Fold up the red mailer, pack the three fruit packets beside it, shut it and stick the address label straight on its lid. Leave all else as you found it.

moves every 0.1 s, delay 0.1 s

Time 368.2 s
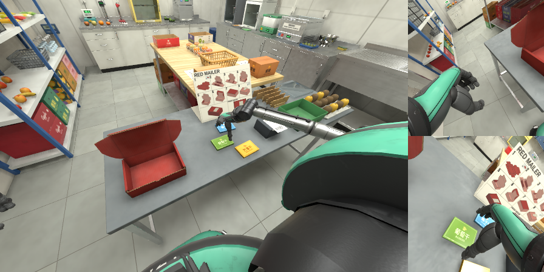C547 R533619374503600498455503589096t516488623i521606624m504606626r487607621l472604602e607556298 L378598270518598507547498412036t515479624i521428625m504427625r487427622l473425610e399552162 E472544

hold
hold
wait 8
R500502500
R500512500
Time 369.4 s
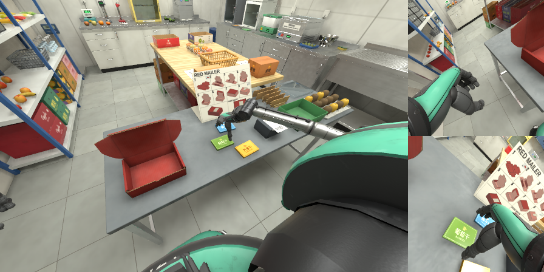C547 R533619374503600498455503589096t516488623i521606624m504606626r487607621l472604602e606556298 L378598270518598507547498411036t515479624i521428625m504427625r487427622l473425610e399552162 E472544

R499524500500501500500
R499530499
R499530499500501500500
R500525499
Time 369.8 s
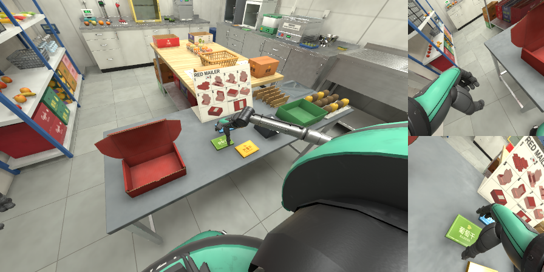C547 R533629373503600498456503590096t516488623i521606624m504606626r487607621l472604602e604561297 L378598270518598507547498412036t515479624i521428625m504427625r487427622l473425610e399552162 E472544

R500520500
R500517500e496506500
R499516500e496505500
R500510500
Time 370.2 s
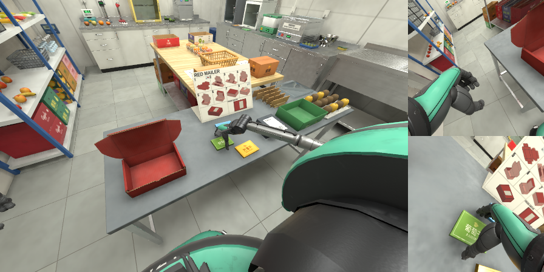C547 R533638373503600498456503590096t516488623i521606624m504606626r487607621l472604602e602565297 L378598270518598507547498412036t515479624i521428625m504427625r487427622l473425610e399552162 E472544

hold
Rm500501500
hold
Rm500501500
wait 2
